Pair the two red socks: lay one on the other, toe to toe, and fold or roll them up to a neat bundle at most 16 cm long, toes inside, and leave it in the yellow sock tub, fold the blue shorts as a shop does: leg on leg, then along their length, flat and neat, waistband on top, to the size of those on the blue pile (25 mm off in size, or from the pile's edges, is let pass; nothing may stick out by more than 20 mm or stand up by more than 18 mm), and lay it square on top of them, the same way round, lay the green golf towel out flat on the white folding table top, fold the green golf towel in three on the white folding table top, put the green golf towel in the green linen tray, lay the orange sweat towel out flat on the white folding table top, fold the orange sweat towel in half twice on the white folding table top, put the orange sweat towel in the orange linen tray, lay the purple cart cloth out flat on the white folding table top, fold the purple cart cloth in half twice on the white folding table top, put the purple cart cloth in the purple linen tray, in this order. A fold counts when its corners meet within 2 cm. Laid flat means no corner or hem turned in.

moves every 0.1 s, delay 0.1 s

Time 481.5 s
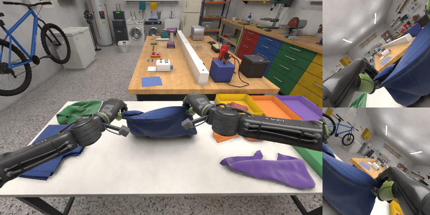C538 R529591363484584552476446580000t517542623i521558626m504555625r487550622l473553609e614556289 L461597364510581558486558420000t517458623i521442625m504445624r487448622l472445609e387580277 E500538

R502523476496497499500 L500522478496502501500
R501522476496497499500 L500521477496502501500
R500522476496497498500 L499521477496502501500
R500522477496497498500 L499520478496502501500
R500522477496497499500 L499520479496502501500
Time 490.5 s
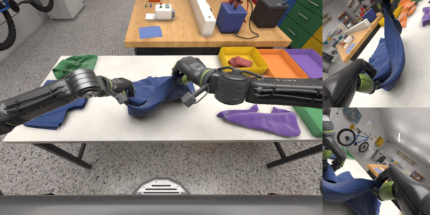C555 R516584347475586544457449575000t517542623i521558626m504555625r487550622l473553609e615552292 L468611341503600505452506413000t517458623i521442625m504445624r487448622l472445609e387572282 E500555

R493466512503497501500e495479505 L500488507504502499500e498494501
R493466512503497502500 L500487507504501498500
R493466511502497502500 L500486507503501498500
R492466511503497502500 L501485506503502498500
R492465510503497502500 L500485506503502498500
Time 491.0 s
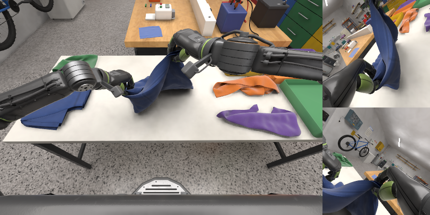C555 R512566354470584546454445570000t517542623i521558626m504555625r487550622l473553609e613542294 L468605346506599510450512415000t517458623i521442625m504445624r487448622l472445609e386570282 E500555

R492465509504497503500e494483503 L500484506503502498500
R492464509504497503500e494484503 L501483505503502498500
R492464509504497503500e493487503 L501483504504502498500
R492465508505498504500e493488503 L501483504503502498500
R491464507505498504500t500510496 L501481504503502498500
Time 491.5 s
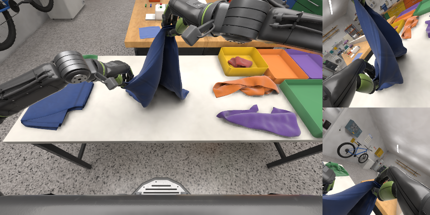C555 R507548360463579549453438563000t517542623i521557626m504555625r487550622l473553609e609533296 L468596349511598516447519417000t517458622i521442625m504445624r487448622l472445609e386567282 E500555

R492462506505497504500 L501481504503502499500
R493466505505497504500 L500484502503501499500
R494469504506498504500 L501485502503501498500
R496474503505499504500 L500489501
R498480501503499503500 L500493500501501500500
